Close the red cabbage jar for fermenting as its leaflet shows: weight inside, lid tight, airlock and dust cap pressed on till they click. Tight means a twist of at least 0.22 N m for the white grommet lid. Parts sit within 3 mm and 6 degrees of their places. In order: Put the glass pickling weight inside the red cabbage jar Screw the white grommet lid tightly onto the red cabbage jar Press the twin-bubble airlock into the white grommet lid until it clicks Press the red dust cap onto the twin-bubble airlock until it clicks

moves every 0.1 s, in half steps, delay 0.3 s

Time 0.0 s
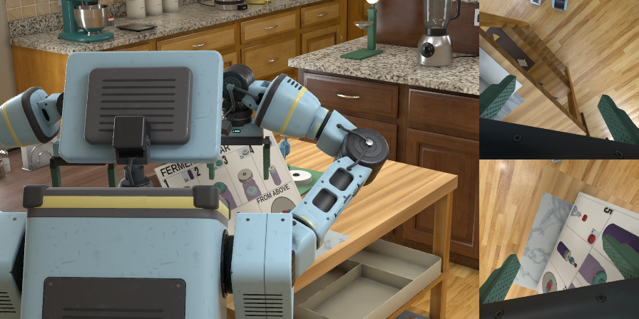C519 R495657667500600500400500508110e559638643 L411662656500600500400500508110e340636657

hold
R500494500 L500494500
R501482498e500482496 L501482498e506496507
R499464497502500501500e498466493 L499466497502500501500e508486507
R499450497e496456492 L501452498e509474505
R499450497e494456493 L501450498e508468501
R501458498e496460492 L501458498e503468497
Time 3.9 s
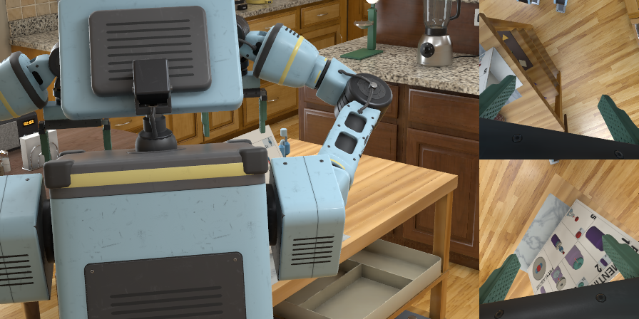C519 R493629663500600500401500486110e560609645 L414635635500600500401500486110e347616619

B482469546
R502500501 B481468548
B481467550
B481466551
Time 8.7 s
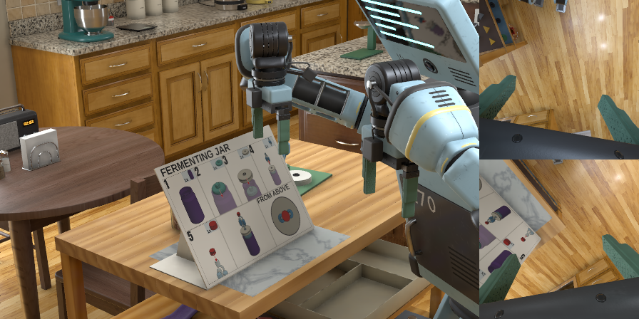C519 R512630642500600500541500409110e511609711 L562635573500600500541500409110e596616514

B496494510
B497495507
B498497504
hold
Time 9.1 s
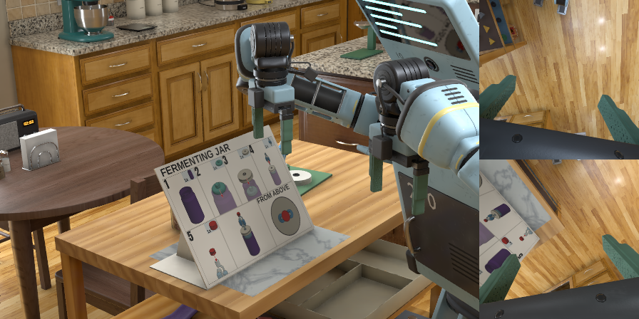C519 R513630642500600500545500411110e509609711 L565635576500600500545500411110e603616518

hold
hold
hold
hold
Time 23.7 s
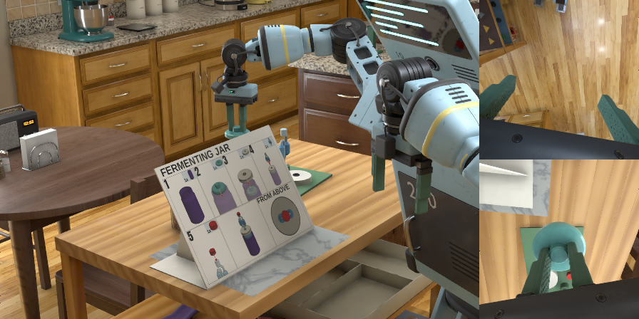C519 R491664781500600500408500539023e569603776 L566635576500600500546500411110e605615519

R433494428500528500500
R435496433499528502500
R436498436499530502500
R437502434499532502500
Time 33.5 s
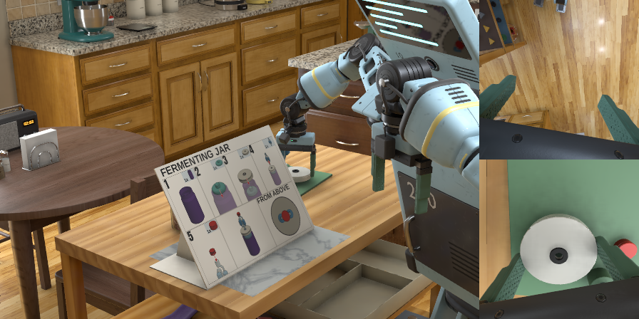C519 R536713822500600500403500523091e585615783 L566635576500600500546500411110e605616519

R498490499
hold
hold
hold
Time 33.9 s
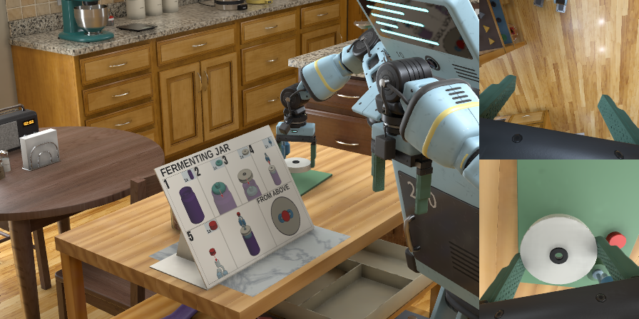C519 R536706822500600500403500523091e588611782 L566635576500600500546500411110e605615519

R485478484500492500500
R468454467500486500500
R453442453500484500500
R444442445498484499500
R439444439498484499500
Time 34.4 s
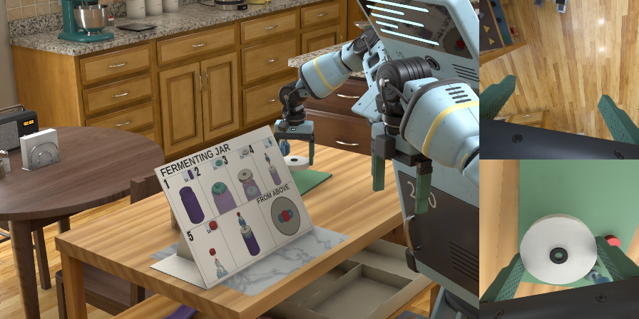C519 R532701819500600500402500518091e588608780 L567635576500600500546500411110e605615519

R436448438500484500500
R436450436500484500500
R437452434500484500500
R437454434499486502500
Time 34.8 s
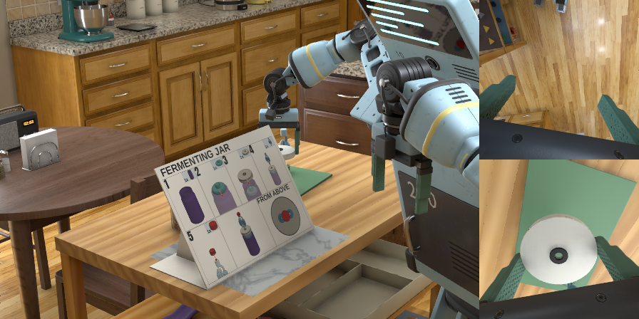C519 R521690808500600500400500507091e585603778 L566635576500600500546500411110e605615519

R435456433497486501500e467502496
R433460433498486499500
R431462432500486500500
R429466431500486500500
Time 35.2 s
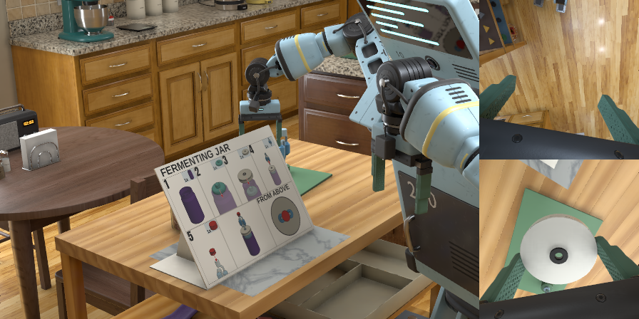C519 R507680793500600500400500496091e579599776 L566635576500600500546500411110e605615519

R428472431500486500500
R428476431499486502500
R429476431499486502500
R431480432500486500500
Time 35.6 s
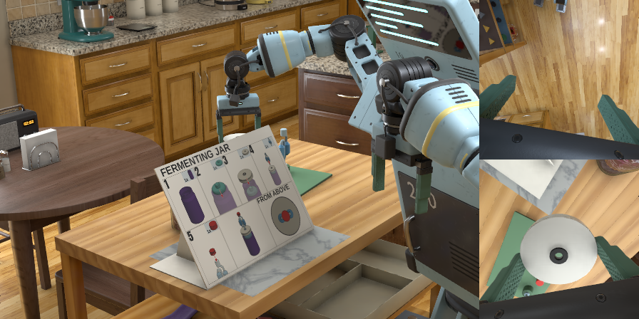C519 R492672778501600500401501485091e569601775 L567635576500600500546500411110e605615519

R433488433500486500500
R436494438499486502500
R442498444499486502500
R447502448499486502500
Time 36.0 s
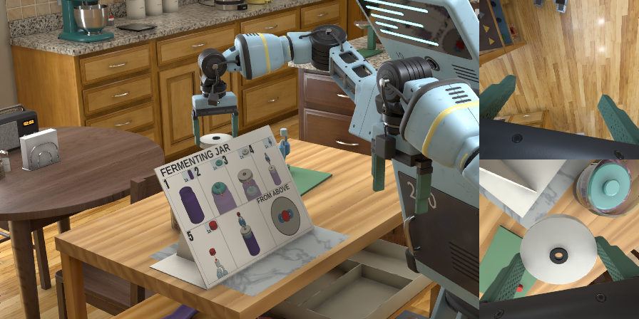C519 R477667763501600500403501474091e555606773 L567635576500600500546500411110e605615519

R448510449499484502500
R452516450499484502500
R468520467499490502500
R486520486
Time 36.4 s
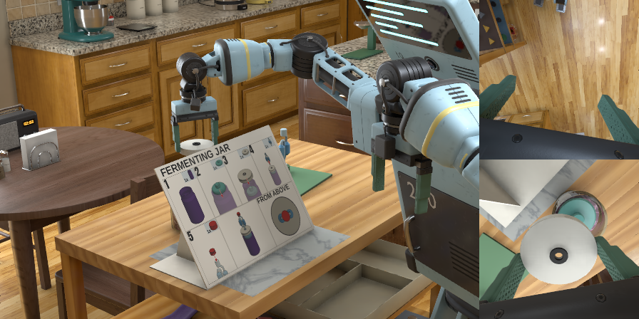C519 R465668751500600500407501464091e541610767 L566635576500600500546500411110e605615519

R497512497499498502500
hold
hold
hold
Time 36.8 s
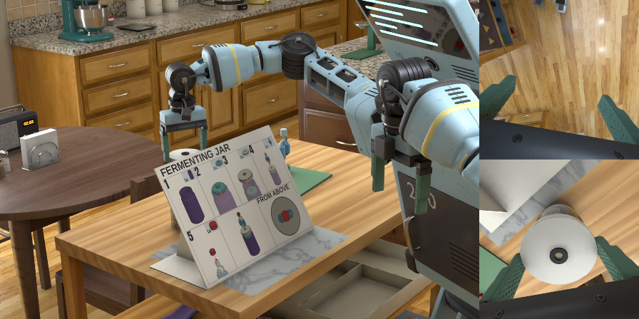C519 R459672746500600500409500459091e534608761 L566635576500600500546500411110e605616519

R497512501
R497524501
R499526502
R502522501
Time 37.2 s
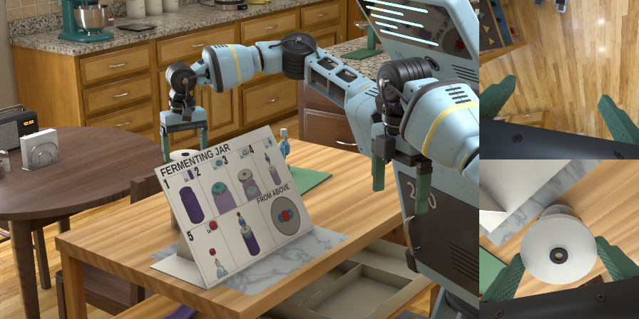C519 R459672745499600500409500458091e534609761 L566635576500600500546500411110e605615519

R504512501
R503504503
R499500504
R497500503
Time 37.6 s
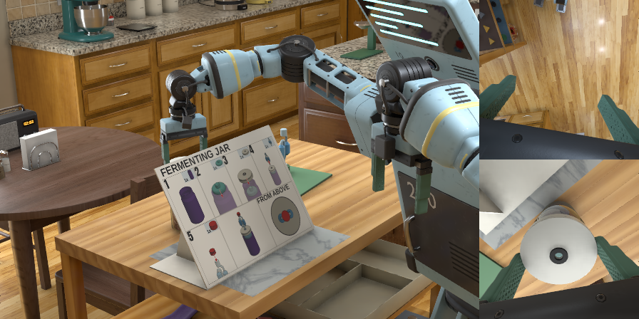C519 R459677746500600500409500458091e534610761 L566635576500600500546500411110e605616519

R496500500
R497500497
R501502498
R503504499
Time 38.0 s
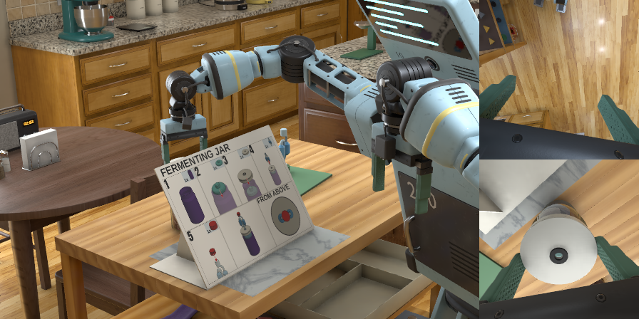C519 R458678746500600500409500458091e533611761 L567635576500600500546500411110e605616519

R502506501
R501506503
hold
hold
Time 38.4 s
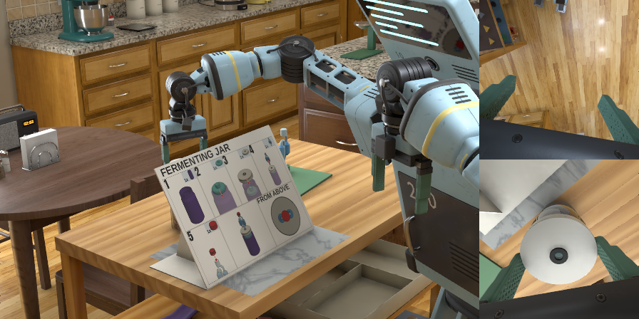C519 R459678746500600500409500458091e533611761 L567635576500600500546500411110e605616519

R502502501500544500500
R502504501500590500500
R502504501500606500500
R502504501500606500500
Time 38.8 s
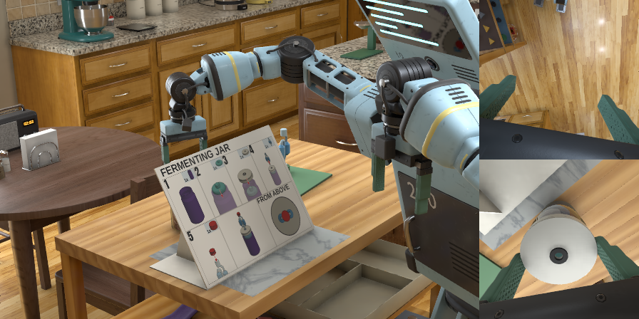C519 R458678746500600500408500462091e533611761 L566635576500600500546500411110e605616519

R502504501500608500500
R502504501500608500500
R503504499500608500500
R501504498500608500500
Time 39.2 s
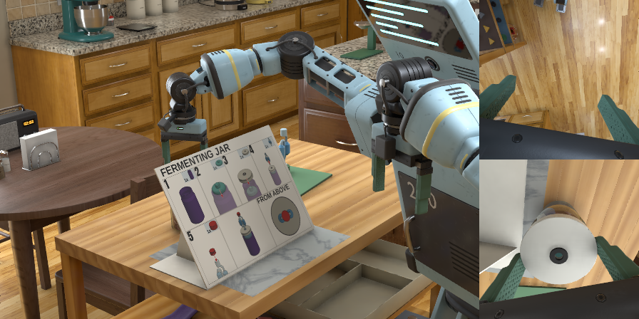C519 R459679746500600500407500538091e533608759 L567635576500600500546500411110e605616519

R501504498500608500500
R503504499500606500500
R503504499500606500500
R503504499500608500500
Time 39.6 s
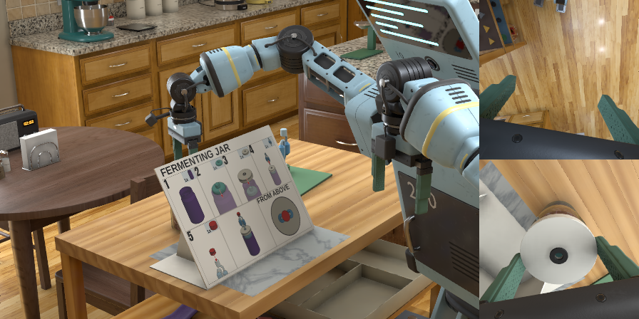C519 R459679746500600500473500596091e532602755 L567635576500600500546500411110e605616519

R503504499500608500500
R501504498500606500500
R501504498500606500500
R501504498500606500500
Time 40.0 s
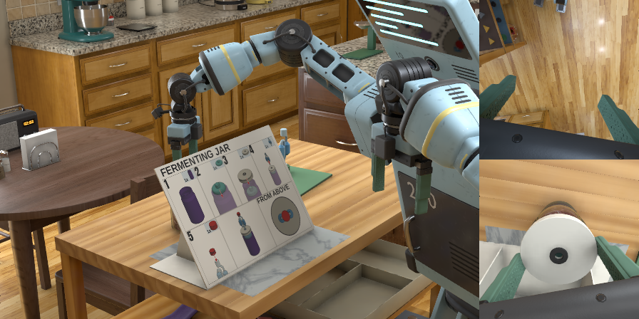C519 R459679745500600500542500591091e532598752 L566635576500600500546500411110e605616519

R500504500500608500500
R500504500500608500500
R500506500500606500500
R500506500500606500500
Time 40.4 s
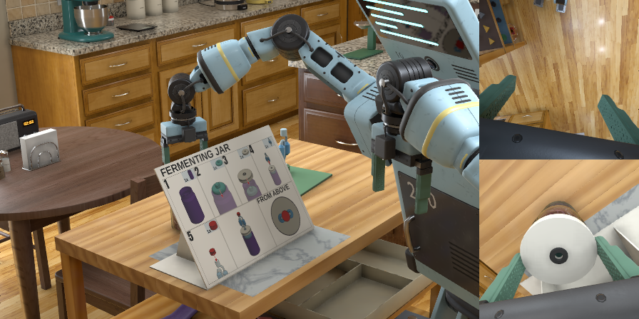C519 R459679745500600500594500534091e530593745 L566635576500600500546500411110e605616519

R500506500500606500500
R500506500500608500500
R500506500500608500500
R502506501500606500500
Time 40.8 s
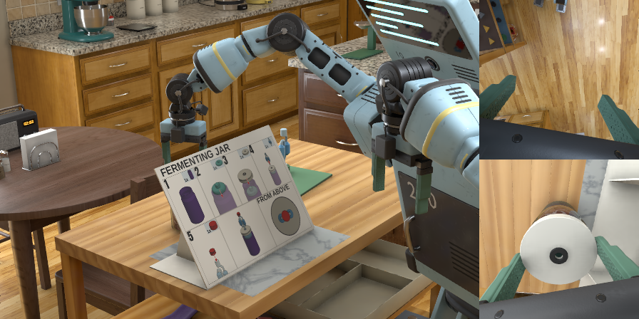C519 R458679745500600500590500456091e527590737 L567635576500600500546500411110e605615519

R501506503500606500500
R501506503500600500500e488500470
R502506501500562500500
R502506501501522498500
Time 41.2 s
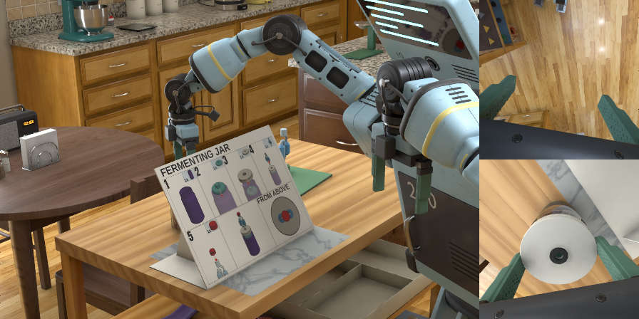C519 R458679746500600500520500402091e524588727 L567635576500600500546500411110e605616519

hold
hold
R504502500500498500514
R504500500500498500512
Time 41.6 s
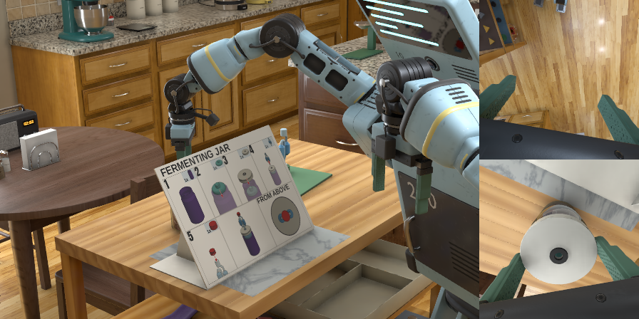C519 R458680746500600500492500400091e523588724 L567635576500600500546500411110e605616519

Re504498508
hold
hold
hold
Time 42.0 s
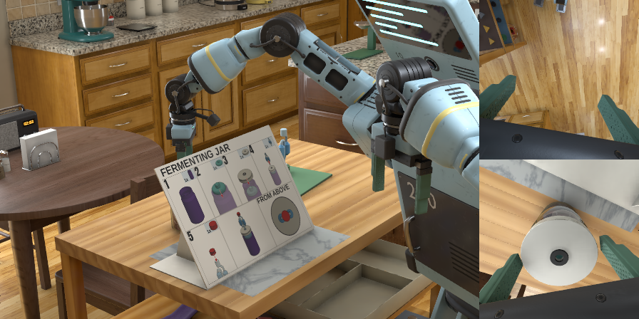C519 R459680746500600500493500400103e523587724 L566635576500600500546500411110e605616519

R500500500
hold
hold
R500500500500454500500
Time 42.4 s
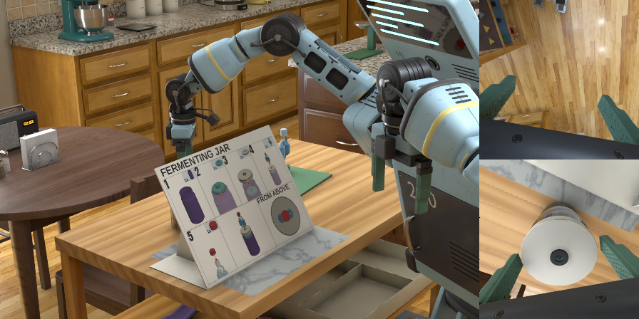C519 R459680746500600500493500400103e524587725 L566635576500600500546500411110e605615519

R500500500501408498500e519508554
R500500500500392500500e523518577
R500500500500390500500
R500500500500390500500
R499500497500390500500
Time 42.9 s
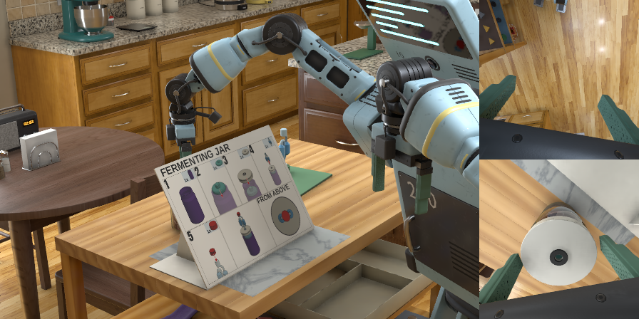C519 R459679746500600500527500404103e525588731 L566635576500600500546500411110e605615519

R498500499500390500500
R499500502500392500500
R501500503500390500500
R502502501500390500500
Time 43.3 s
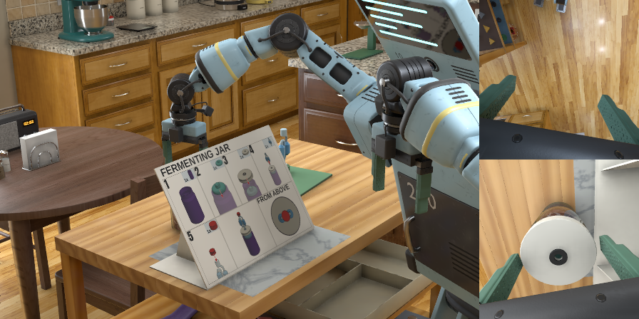C519 R459679745500600500589500455103e529592742 L567635576500600500546500411110e605616519

R500502500500390500500
R498500499500390500500
R498500499500390500500
R500500500500398500500
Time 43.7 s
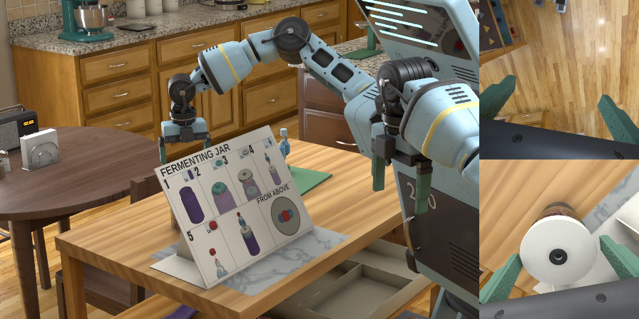C519 R459679746500600500593500536103e531597750 L567635576500600500546500411110e605616519

R500500500500436500500
hold
hold
hold
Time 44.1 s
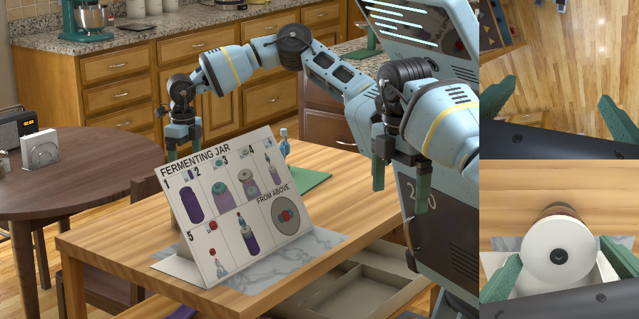C519 R459679746500600500533500594103e532602755 L566635576500600500546500411110e605616519

R500502500500500500460
R500500500500500500460
R500500500500500500460
R500500500500500500490
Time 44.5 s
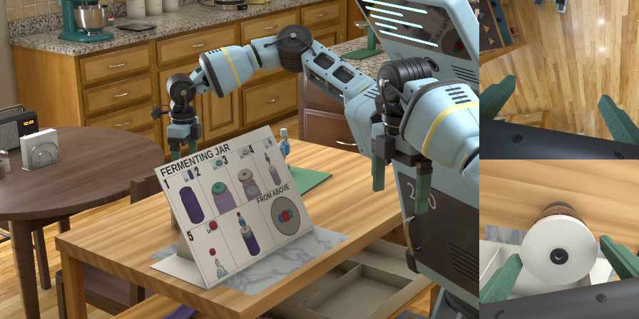C519 R459679746500600500529500596103e532602755 L566635576500600500546500411110e605616519

R500500500500500500490
R500500500500500500490
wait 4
R500506500500546500500
R500510500500590500500
R500516500500606500500
R500520500500608500500
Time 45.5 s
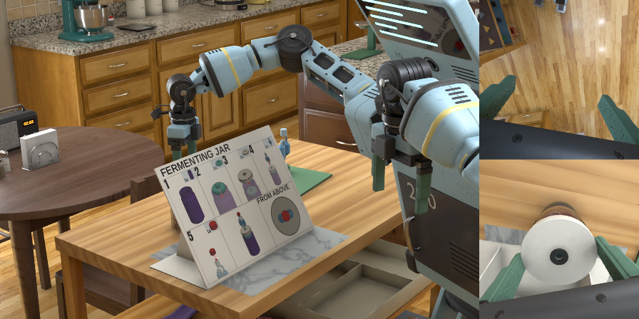C519 R459679746500600500542500591091e532602754 L567635576500600500546500411110e605616519

R500520500498608499500
R500520500498608499500
R500518500499610497500e490486475
R500516500499610497500e488488474
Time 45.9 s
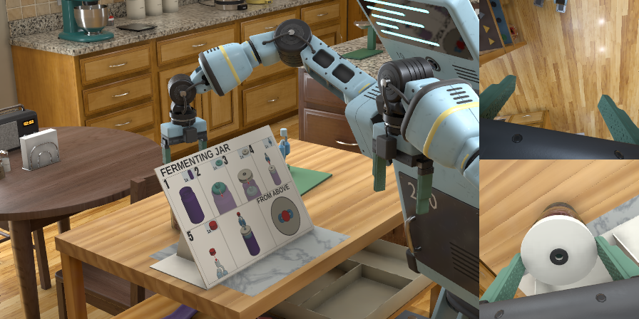C519 R459680746499600501590501543091e531598751 L567635576500600500546500411110e605616519

R500516500499608497500
R500516500499608497500
R500514500500608500500
R500514500501606498500
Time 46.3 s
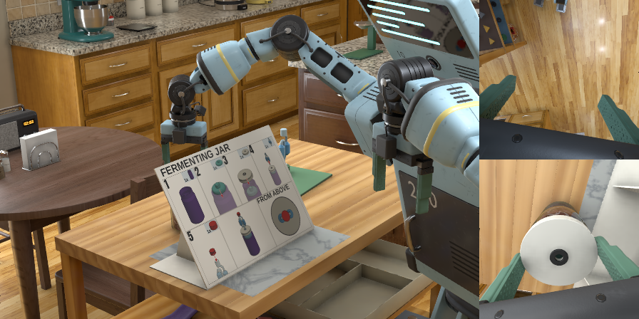C519 R458680746499600500593501464091e529594745 L567635576500600500546500411110e605615519

R500514500499592497500
R500514500498576499500
R500514500500562500500
R502512501500550500500
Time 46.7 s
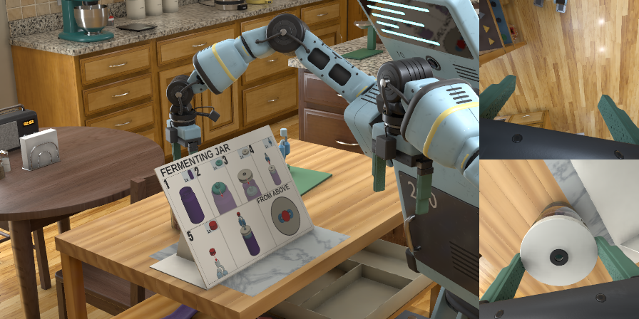C519 R458680746500600500542501409091e527590737 L567635576500600500546500411110e605615519

R502510501501530498500
hold
R500510500
hold
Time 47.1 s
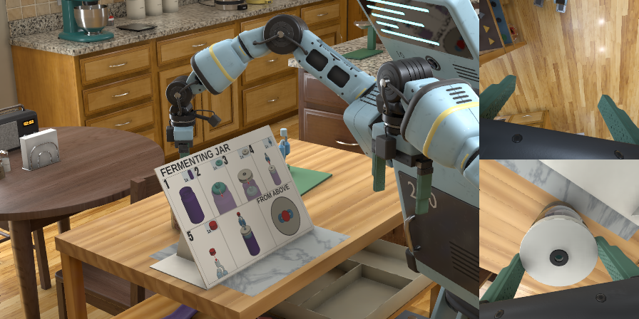C519 R458681746499600500503500400091e525589732 L567635576500600500546500411110e605615519

R500510500500504500514
R502506501500504500513
R500498500
R500494500500500500500
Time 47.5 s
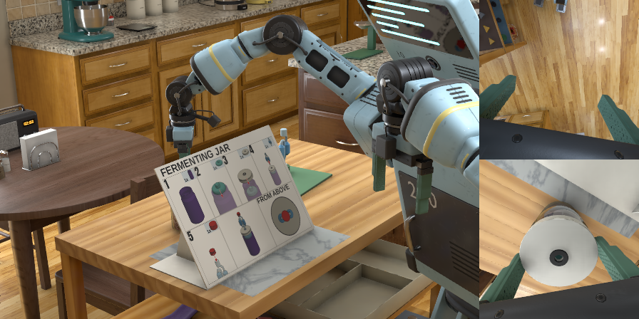C519 R459681746500600500501500400092e525589731 L567635576500600500546500411110e605615519

hold
R500500500
hold
hold
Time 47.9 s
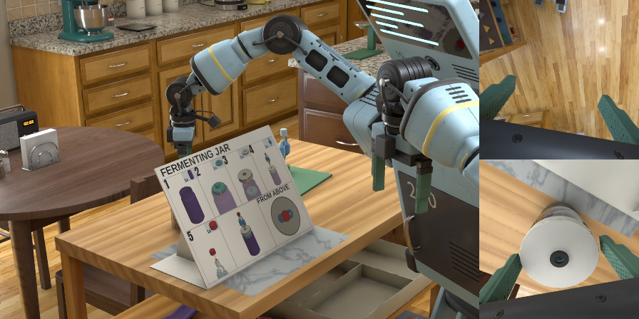C519 R459681746500600500500500400103e525589731 L567635576500600500546500411110e605615519

hold
R501470503
R505442508
R524440534500504500500
R547456564500508500500
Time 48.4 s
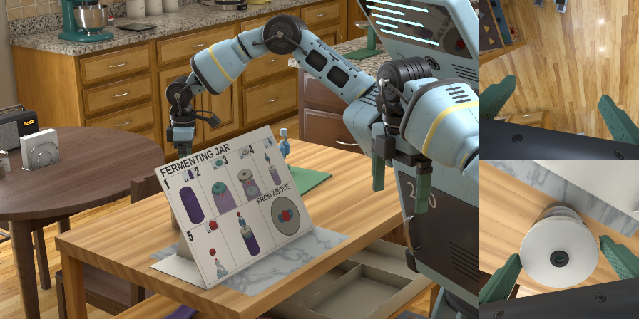C519 R459681746500600500500500400103e525589731 L566635576500600500546500411110e605615519

R556468578500508500500
R558474579501508498500
R558480581501506498500
R559484582500506500500
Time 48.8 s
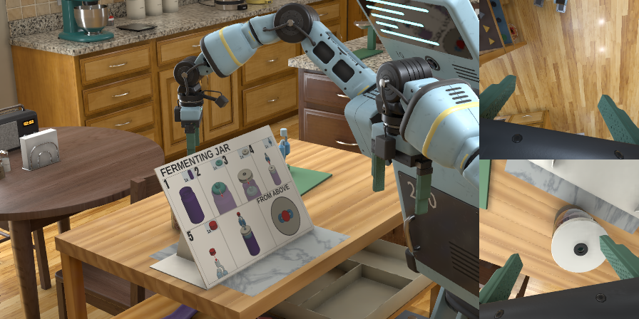C519 R467668757499600500495500400103e535581736 L567635576500600500546500411110e605615519

R561488584500506500500e546496543
R561488584501506498500e542500541
R561492584501506498500
R558496585500506500500
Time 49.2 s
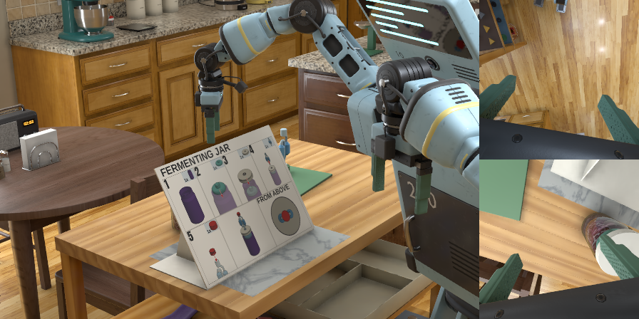C519 R480664775499600500490500400103e545579745 L566635576500600500546500411110e605615519

R561500584500506500500
R562502585
R562504587503504499500
R560508586501506498500
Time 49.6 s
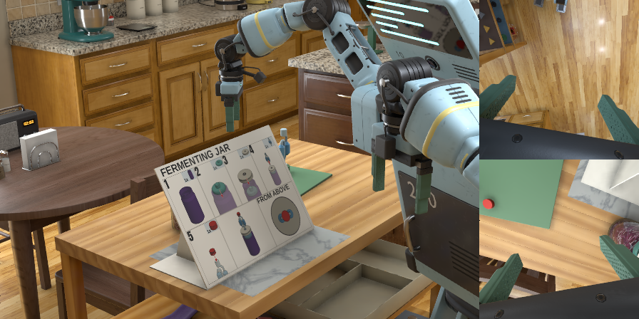C519 R491663791499600499487499401103e551580751 L566635576500600500546500411110e605615519

R561512584501506498500
R561514584500506500500
R561516584500506500500
R559518583502506501500
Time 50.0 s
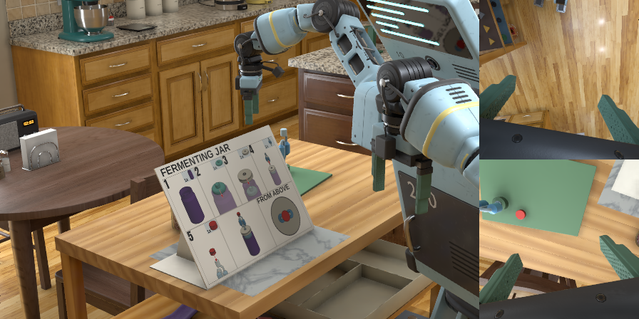C519 R505664810500600499483499401103e558583759 L567635576500600500546500411110e605615519

R558522581503506499500
R554524578501506498500
R547526569500506500500
R539528555502506501500
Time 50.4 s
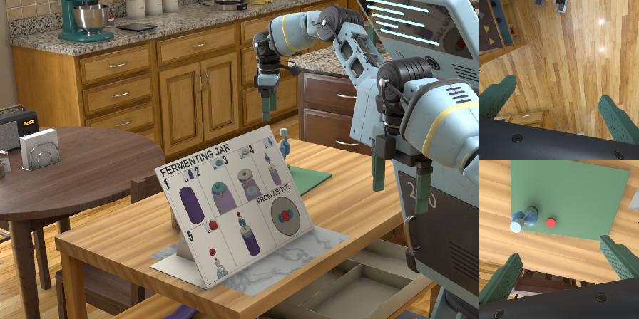C519 R518668828499600500479499402103e562591767 L567635576500600500546500411110e605615519

R524526532503504499500
R510522514
R502512505
hold
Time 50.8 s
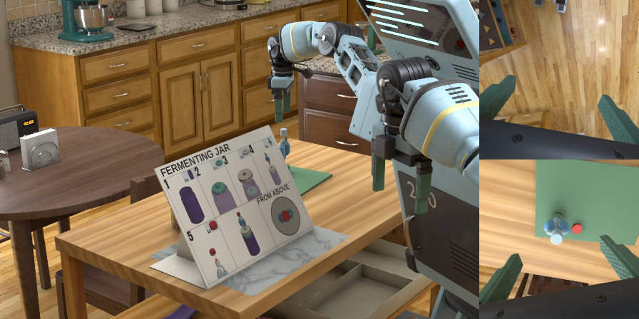C519 R528674842500600500474500403103e563602775 L567635576500600500546500411110e605615519

hold
hold
R497518497500500500460
R494536493500500500460
R496544494500500500460e504516508
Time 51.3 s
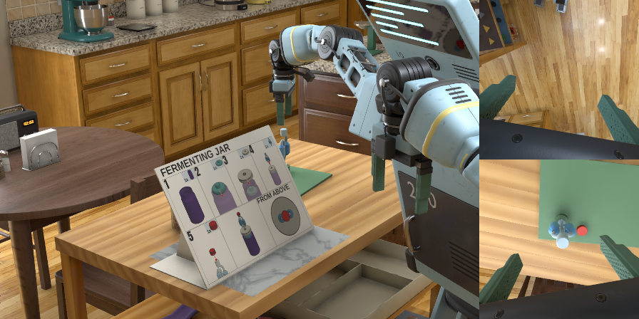C519 R529676843500600500474500403103e563605776 L567635576500600500546500411110e605615519

R498538499500500500460
R498528499
R498516499
R500508500
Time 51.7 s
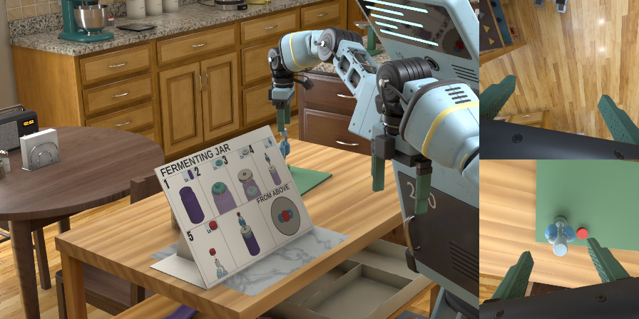C519 R528683842500600500474500403065e563607776 L566635576500600500546500411110e605616519

hold
hold
hold
R500500500500500500460
